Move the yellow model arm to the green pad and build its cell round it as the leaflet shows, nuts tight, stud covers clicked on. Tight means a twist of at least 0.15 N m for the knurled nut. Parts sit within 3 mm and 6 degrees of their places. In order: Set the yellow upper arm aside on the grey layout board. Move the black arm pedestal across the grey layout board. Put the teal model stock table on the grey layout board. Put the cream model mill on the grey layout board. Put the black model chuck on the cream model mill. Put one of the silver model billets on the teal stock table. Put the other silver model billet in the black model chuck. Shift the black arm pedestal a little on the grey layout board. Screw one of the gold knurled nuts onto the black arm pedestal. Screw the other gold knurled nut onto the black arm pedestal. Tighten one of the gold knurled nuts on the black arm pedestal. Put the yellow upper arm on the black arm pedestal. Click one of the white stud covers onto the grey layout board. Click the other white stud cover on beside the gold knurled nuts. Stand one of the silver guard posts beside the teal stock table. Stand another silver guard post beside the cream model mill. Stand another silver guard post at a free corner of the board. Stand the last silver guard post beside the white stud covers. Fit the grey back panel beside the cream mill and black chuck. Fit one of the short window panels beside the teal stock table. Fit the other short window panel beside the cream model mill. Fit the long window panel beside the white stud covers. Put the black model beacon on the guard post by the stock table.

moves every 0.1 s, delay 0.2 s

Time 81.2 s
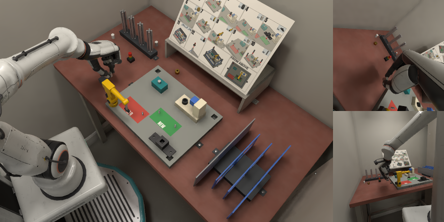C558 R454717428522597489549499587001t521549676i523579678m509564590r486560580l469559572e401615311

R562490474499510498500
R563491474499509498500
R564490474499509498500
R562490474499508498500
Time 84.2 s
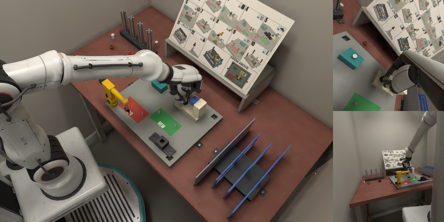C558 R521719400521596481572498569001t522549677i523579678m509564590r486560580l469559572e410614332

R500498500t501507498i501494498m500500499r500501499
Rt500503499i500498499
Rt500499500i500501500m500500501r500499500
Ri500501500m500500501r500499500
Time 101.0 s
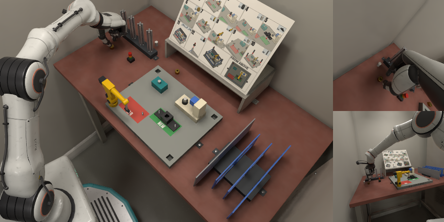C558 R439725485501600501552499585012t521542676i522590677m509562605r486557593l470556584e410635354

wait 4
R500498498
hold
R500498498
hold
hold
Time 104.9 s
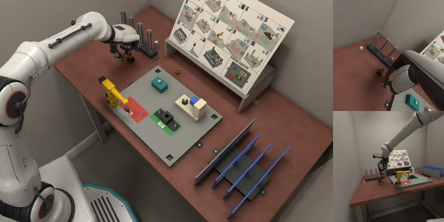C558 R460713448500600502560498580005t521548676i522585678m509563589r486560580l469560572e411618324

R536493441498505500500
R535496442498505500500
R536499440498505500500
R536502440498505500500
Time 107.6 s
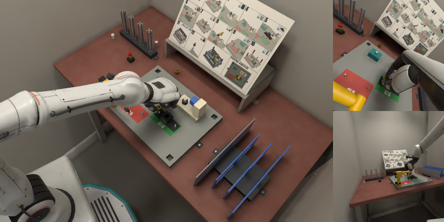C558 R495721391501600501572499570005t522548676i522585678m510564589r485561579l469560572e405614300

R499505499
R499505499
R500505499
R500505499
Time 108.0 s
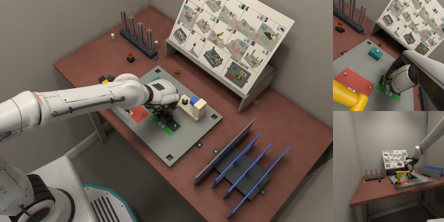C558 R495723391502600501572498570005t522548676i522585678m510564589r485561579l469560572e406614301

R500505499
R500504499
R500502499
hold
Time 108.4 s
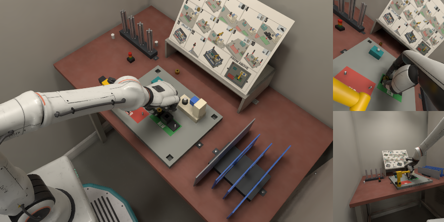C558 R495726391502600501572498570005t522548676i522585678m510564589r485561579l469560572e406614302

hold
Rt501508498i501493498
R500500500t500499500i500499500
Ri500501500
Rt500499500i500502500
Rt501499500i500502500
R500501499t500499500
R500502499500501500500
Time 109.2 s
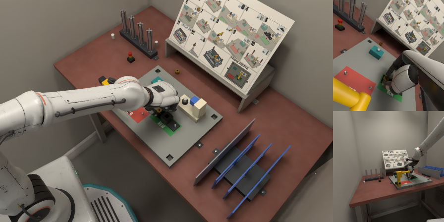C558 R495726391502600501572498570009t522545677i522587678m509564589r485561579l469560572e407614302

R500502497
R499501488
R501500480t500499500m500500503r500499502l500499502
R511499493
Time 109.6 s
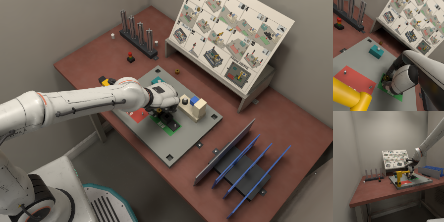C558 R495727388502600501572498569011t522545677i522591679m509564589r485561579l469560572e406614301

R518500515m500499502r500499502
R500500531m500500503r500499502l501499503
R476499533r500499503l501498503
R466499513t507509499m500500503
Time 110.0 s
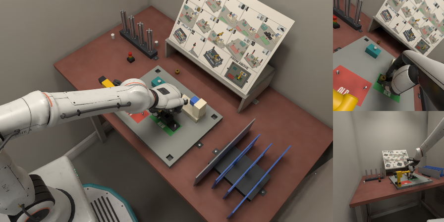C558 R497727394501600500572500569021t513533678i522589678m510563593r486560583l468558575e410614305

R474499487t507512498r500499502
R498499468t501502500i499500500m499500503r500498504l501499503
R523499466m499500503r500499507l502498504
R533500487500500501500i499500500r500499506
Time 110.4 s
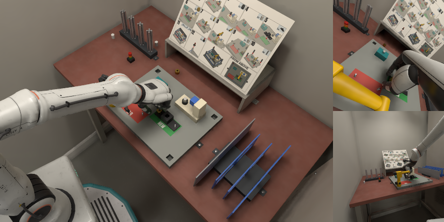C558 R491726390502600501572497569013t522545676i523594679m509563596r486558587l469556579e404613300

R527502508t499499500i499491498m500500503r500500503l501500502
R502499529i500497499m500500503r500500502l500500502
R476499531i500499500m500500503
R467499513t507508499m500500503l500500502
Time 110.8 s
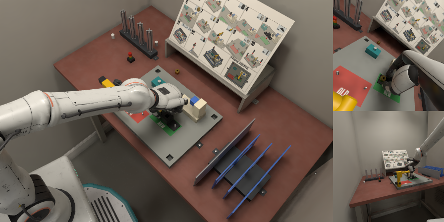C558 R497727394500600500572500569021t513534678i522589678m509563599r486557592l470555582e410614305

R473499489t508512498m500500503
R498499468t502503500m500500503r500500501
R523499465t499500500m500500503l501500501
R533500486t499499500r500500501
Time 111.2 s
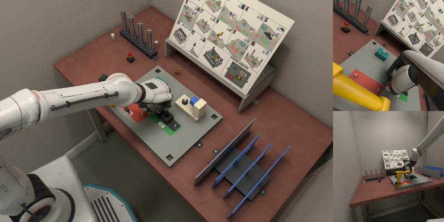C558 R490727391502600501573498569010t523545676i522590679m509563602r486557593l470555583e404613300

R527502508t499499500i499491498m500499502
R502500529
R476499532i500500499
R466499513t507508499
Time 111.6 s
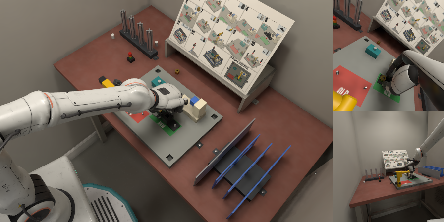C558 R499727393500600500572500569017t515537677i522589678m509562605r486557593l470555584e410614305

R473499489t508512498i500501500
R499500468t502503500
R523499466t500499500
R533500486
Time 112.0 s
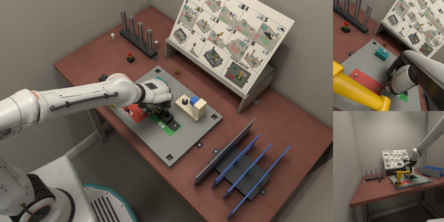C558 R490727391502600501573498569009t522545676i522589678m509562605r486557594l470555584e404613300

R528502508t499499500i499491498
R503500529
R475499532i500499500
R466499513t507508499
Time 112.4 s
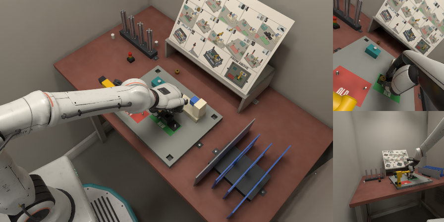C558 R499727393500600500572500569018t515536677i522589678m509562605r486557594l470555584e410614305

R473499489t508512498
R499499468t502503500
R523499465t500500501
R533500486t499499501i499500500
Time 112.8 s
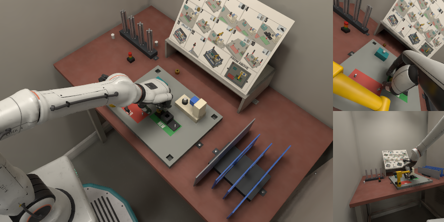C558 R491726390502600502572497569012t522545676i523595679m509562605r486557594l470555584e404613300

R528502508t499499500i499491498
R501500529i500497499
R476499533i500499500
R466499513t507508499
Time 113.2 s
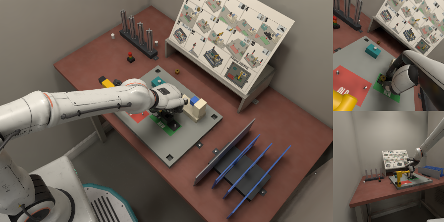C558 R499727393500600500572500569017t515537677i522589678m509562605r486557594l470555584e410614305

R471499490t508511498
R483500484t502503500
Rt500499500
hold
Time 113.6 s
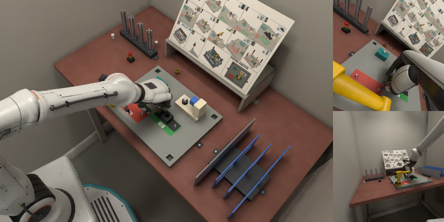C558 R487727393502600501573498569009t523545676i522589678m509562605r486557594l470555584e404613300

Rt499499500
R502499497
R515498482
R529497472
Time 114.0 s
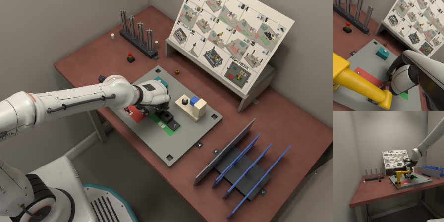C558 R487727393501600501572499569011t522543677i522589678m509562605r486557594l470555584e404613300

R534498487
R537499503i495502500
R518498517i493507501
R489497523i494510502
